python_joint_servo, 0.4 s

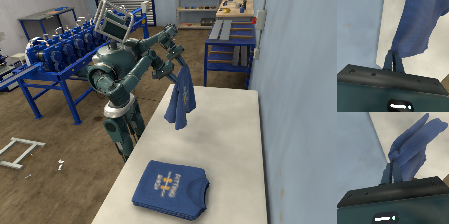R joints 103 48 -78 128 -102 79 -12, 437 -101 1241, 57 27 -78, -81 0 -59, 6. L joints 110 41 -85 125 -103 87 -6, 443 102 1244, 60 -9 -79, -80 0 -60, 5. Torso joints 508. Base. Camera 730 -1173 1817, -26 77 -58, 96 27 -7
right.servo_j([1.801, 0.837, -1.364, 2.237, -1.780, 1.386, -0.213])
right.gripper.move(0.006)
left.servo_j([1.926, 0.715, -1.478, 2.189, -1.797, 1.525, -0.112])
left.gripper.move(0.005)
torso.move(0.508)
base.move(0.000, 0.000, 0.000)

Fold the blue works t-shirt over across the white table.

right.servo_j([1.769, 0.743, -1.430, 2.123, -1.947, 1.310, -0.228])
right.gripper.move(0.007)
left.servo_j([1.869, 0.775, -1.519, 2.123, -1.952, 1.429, -0.219])
left.gripper.move(0.000)
